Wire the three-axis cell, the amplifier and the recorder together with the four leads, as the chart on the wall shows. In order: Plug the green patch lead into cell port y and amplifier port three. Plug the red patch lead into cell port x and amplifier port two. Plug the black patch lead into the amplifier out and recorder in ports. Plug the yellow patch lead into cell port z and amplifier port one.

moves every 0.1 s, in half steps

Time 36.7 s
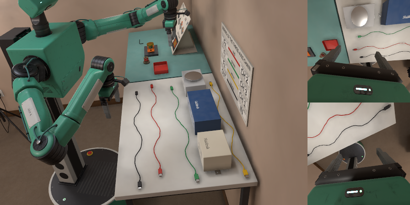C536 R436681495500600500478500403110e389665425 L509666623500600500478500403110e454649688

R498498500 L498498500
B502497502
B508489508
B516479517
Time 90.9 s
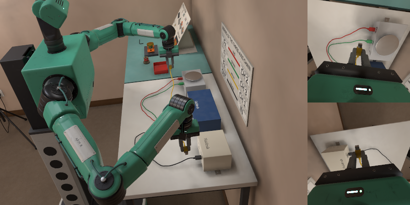C536 R509705450501600500401501488016e448668382 L501706619500600500600500494016e427657675

R489522592500466502500 L495524485498532502500
R500522598502464500500 L505520487498534500500
R501518594502462500500e555514558 L505516487500534500500e514502493
R497516591500462500500e556498556 L503514486500534498500
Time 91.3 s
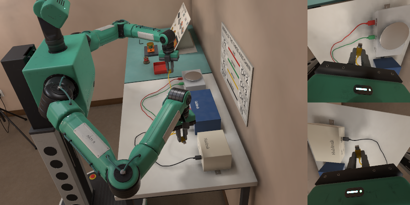C536 R508710470500600500407500462016e459673393 L501711616499600500595500470016e428658674

R498516587500462498500 L505514485500534498500
R499516585502462498500 L503516486500534500500
R499514585502462500500 L505514487500532500500
R499514584500462500500 L505514485500532500500
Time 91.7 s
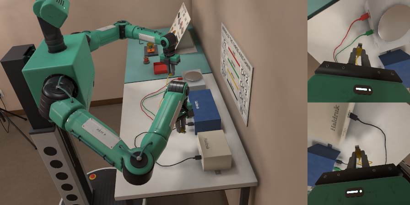C536 R508714489500600500422500438016e469674406 L503715614500600500585500447016e430659673

R499512584500462500500 L505514485500534500500
R497512581500462500500 L505514487500534498500
R497512581502462498500 L504514489500534498500
R500512580502462498500 L505514487500534500500
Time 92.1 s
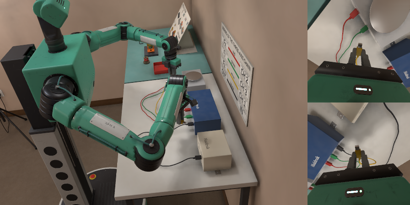C536 R508717507500600500443500418016e477676421 L504719611500600500568500427016e433661671

R500512580500462500500 L505514487500534500500
R501514582500462500500 L505514487500534500500
R499514584500462498500 L504514489500534500500
R498514587502462498500 L505516487500534500500
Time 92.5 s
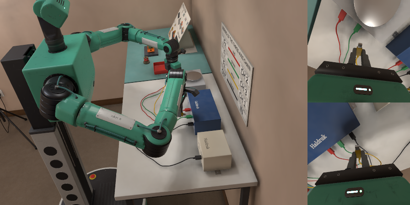C536 R509720525500600499468499405016e483676437 L506722609500600500547500412016e435663669

R499516592502462500500 L505516487500534498500e517502489
R500516596500464500500 L507518487500532498500
R499516602500466498500 L509518488500532500500
R501518604502472498500e503502605 L506522489500534500500
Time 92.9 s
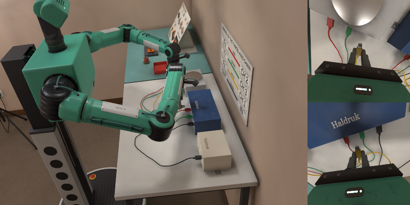C536 R509724546500600499495499400016e486675457 L508727606500600500524500403016e438664668

R501520604502482498500e494506607 L506524491500532500500
R504530589502490498500 L508526493500524500500
R514548562 L512530492500516498500
R518550530 L509528494
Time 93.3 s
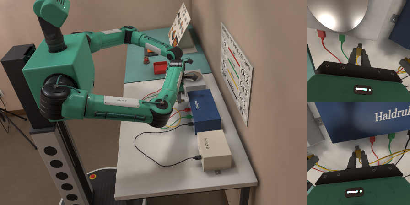C536 R511732566500600500505500400016e484676476 L510733605500600499506499400016e440666665

R512536511 L505518495
R504516499 L502508498500500500500
R499504496
hold
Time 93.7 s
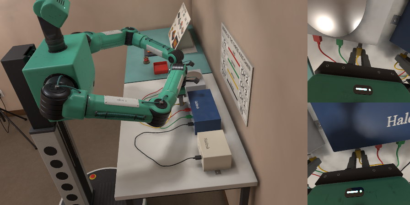C536 R513737567500600500505500400016e483678478 L511736605500600499505499400016e440667665

hold
hold
hold
hold
L499496496
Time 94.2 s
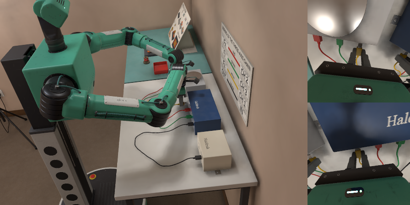C536 R513737567500600500505500400016e483678478 L511736605500600499505499400016e440667665

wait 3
L498498498
hold
hold
R503498496498500502500 L500500498502500502500
R505500495496500501500 L504502499
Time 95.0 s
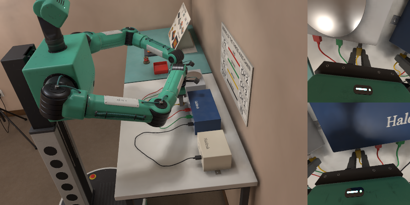C536 R513737567500600500504500400016e483678479 L511736604500600500505500400016e441668664

R507500497 L508502500
R509498498 L508500500
R511496498 L511496498
R510498500 L511496498
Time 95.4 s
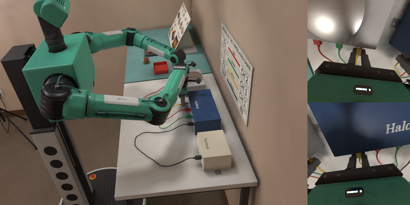C536 R515737567499600498504498400016e483677480 L514737605499600500505500400016e443668663

R510498500 L510498500
R511498498 L510498500
R515498499 L515498499
R517498497 L516498499
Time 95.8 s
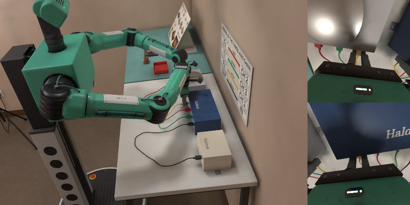C536 R517737567499600498505498400016e483676482 L516737605499600500505500400016e444668662

R519500498 L516498499
R521500498 L516498499
L514500501500500498500
L508498500
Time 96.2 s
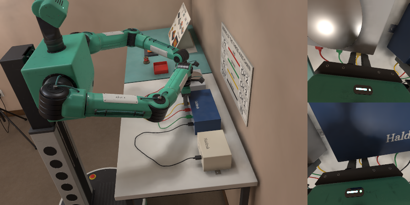C536 R518737567498600498505498400016e483676483 L517736605498600500505500400016e445668660

R505500497 L502498500
R498500498 L496498499
L494498499
hold
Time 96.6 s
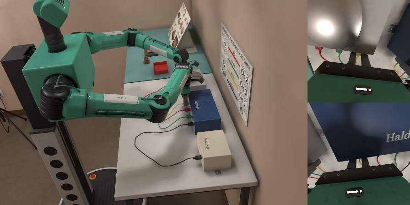C536 R518737567499600498505498400016e483676482 L517737605499600500505500400016e445668661

R499500496
hold
R499500496500500498520 L496498497500500500520
hold
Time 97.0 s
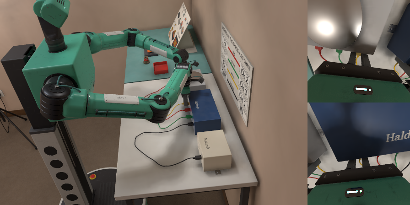C536 R519737567499600499505499400028e483676482 L517737605499600500505500400024e445668661

hold
hold
R498496498
R496492497 L498492500
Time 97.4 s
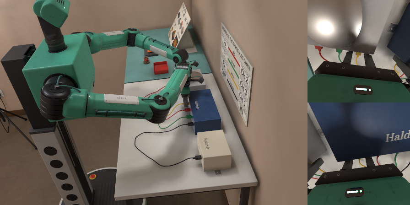C536 R519737567500600499505499400036e483676482 L517737605499600500505500400036e444668661

R495484497 L496484499
R490462498 L493460496
R484440497500500500506e507482495 L486438497500500500506e500472510
R468424485e511482478 L468422508
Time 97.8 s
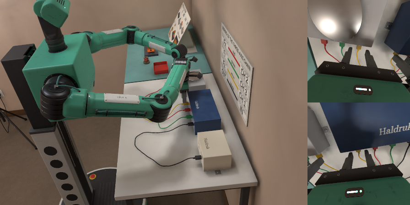C536 R516728567500600499505499400042e485673480 L515727605499600500505500400042e444665663

R448420473500500500514 L445420519500500500509
R430426463 L428428524
R423434459500500500509 L419438526500500500510
R429448461 L425450527
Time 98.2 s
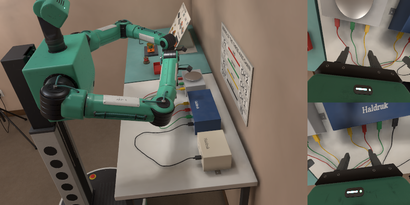C536 R502713559501600499505499400060e487670470 L500713611500600500505500400061e432658672

R443458470500500502510e510472469 L438460522502500502509
R463474482e510470484 L461476512
R480488490e505484495 L481486504500500502500
R491496494
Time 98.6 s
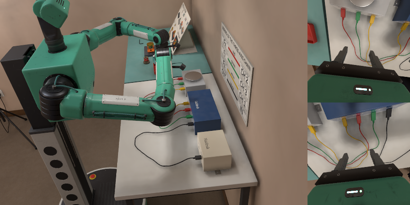C536 R495708556500600499505499400070e489666465 L493708614499600500505500400070e425655676

hold
hold
hold
hold
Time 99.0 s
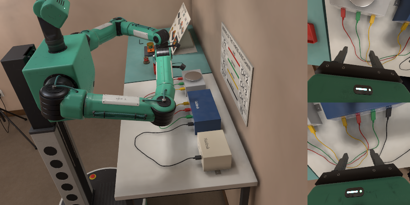C536 R495708556500600499505499400070e489665465 L493708614499600500505500400070e425655676

hold
hold
hold
hold
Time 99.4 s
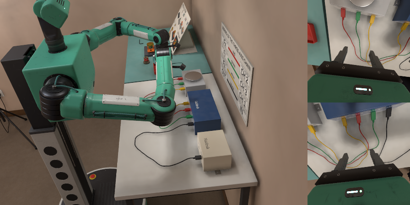C536 R495708556500600499505499400070e489665465 L493708614499600500505500400070e425655676

done
